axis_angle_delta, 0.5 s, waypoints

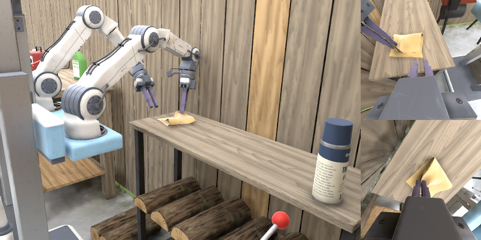R 761 -94 37, -27 -13 -95, -79 -54 29, 3. L 676 5 55, -12 -74 -66, -99 10 6, 15. Camera -115 -1121 421, 61 73 -30, 77 -64 1

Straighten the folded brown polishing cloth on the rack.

right position: 0.0 0.0 0.0; gripper: 0.6
left position: 0.8 -4.9 -3.4; rotation: -0.41 -0.34 -0.85 8.5; gripper: 1.5
